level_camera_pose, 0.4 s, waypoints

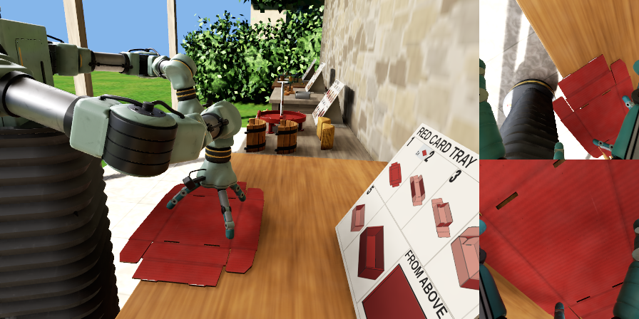R -56 392 737, -6 100 1, -37 -3 93, 142, tips 0 -108 127, 96 55 129, -96 56 128. L -127 297 1038, 20 98 -3, 97 -21 -14, 142, tips 0 109 127, 95 -55 129, -95 -55 129. Base. Camera 1187, 0 31 95, 100 -1 0
R486598434494600501463497593142t500500500i500500500m500500500 L468574509520598497597479486142t500500500i500500500m500500500 B500500500

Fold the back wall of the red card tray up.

R488593434493600501463496593142t500499500m501499501 B500499500
